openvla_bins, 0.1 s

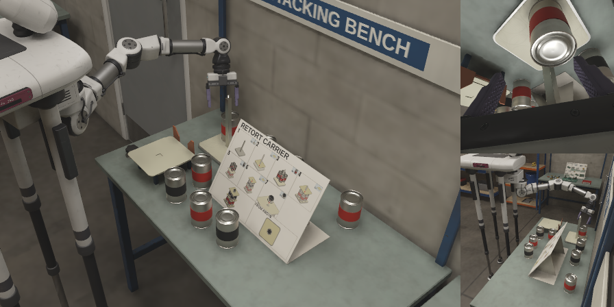R -29 -197 2044, 4 97 25, 99 -7 11, 96. Base. Camera 2040, 0 -80 -60

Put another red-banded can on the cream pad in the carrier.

113 125 116 116 131 132 222 128 128 128
